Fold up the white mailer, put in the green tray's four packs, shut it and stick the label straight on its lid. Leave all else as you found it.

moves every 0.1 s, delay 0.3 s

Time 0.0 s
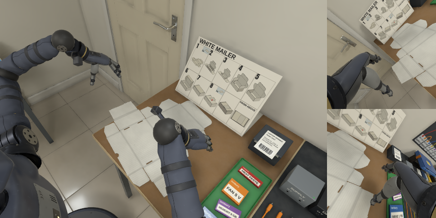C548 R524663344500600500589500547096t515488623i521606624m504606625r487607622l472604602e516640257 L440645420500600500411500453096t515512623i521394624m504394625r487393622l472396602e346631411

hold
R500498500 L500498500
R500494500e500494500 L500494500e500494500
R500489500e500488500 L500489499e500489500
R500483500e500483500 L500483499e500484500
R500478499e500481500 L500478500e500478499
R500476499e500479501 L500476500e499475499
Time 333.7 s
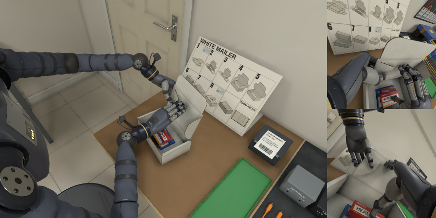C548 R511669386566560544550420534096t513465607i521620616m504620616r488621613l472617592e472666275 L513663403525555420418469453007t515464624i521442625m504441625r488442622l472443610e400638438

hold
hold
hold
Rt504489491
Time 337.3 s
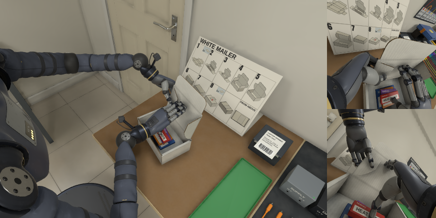C548 R511669386566561544550421534096t514462606i521620616m504620616r488621613l472617592e472666275 L513663403525555420417469453010t515465624i521441625m504440626r488443622l472443610e400638438

Rt497493492
Rt497493492 Lt500499500r500501500
hold
hold
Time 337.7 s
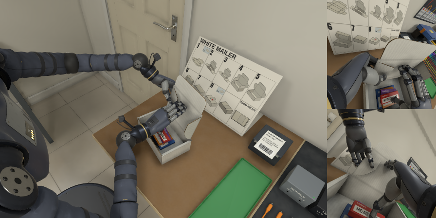C548 R511669386566561544550421534096t513463605i521620616m504620616r488621613l472617592e472666275 L513663403525555420417469453010t515466624i521441625m504440626r488443622l472443610e400638438

hold
Rt500492493
Rt501492493
hold
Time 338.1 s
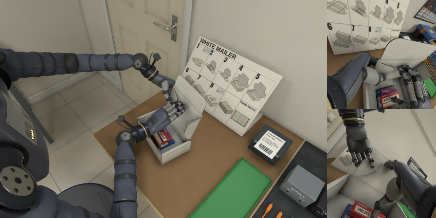C548 R510669386566561544551421534096t511463605i521620616m504620616r488621613l472617592e472666275 L513663403525554420417469453010t515466625i521441625m504440626r487443622l472443610e400638438

Rt502492493
hold
L501500500t501500500i500499501m500499500l500499500
L499499501t500503500i500496501m500497500r500496500l499495500
Rt502492494 L493497507t500507500i500493500m500494500r500492500l500490500
L484497516t501515500i500485500m500486500r499480500l500486500
L478498528t501505499i500495500m500495500r500493499l501492500
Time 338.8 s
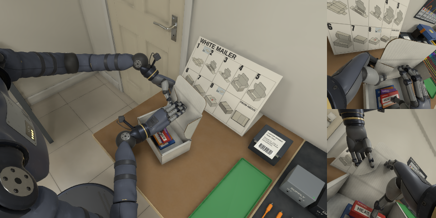C548 R510669386566561544550420534096t512463605i521620616m504620616r488621613l472617592e472666275 L512663403525555420417469453013t514467625i521440626m504439625r487441622l472441610e400638438

L476500538t501509499i500491500m500491500r500490499l500489500
L487498544504503501500t500503500i500497500m500497500r501498499l500494500
Rt502491494 L506496546510506502500t500507500i500493500m500493500r500494500l500492499
L521493540515509503500t500502500i500498500m500498500r500498500l500497499
